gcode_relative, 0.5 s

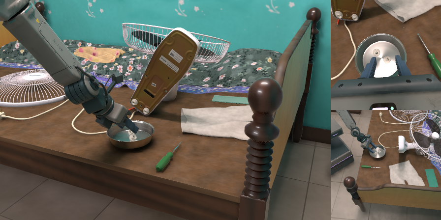R 594 298 550, 58 35 -74, 51 -86 0, 46. Camera 390 -649 1007, 30 87 -39, 94 -33 -2

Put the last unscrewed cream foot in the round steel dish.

G91 G1 X-48.9 Y-29.0 Z74.8 A3.5 B-6.4 C-0.2 S72.0
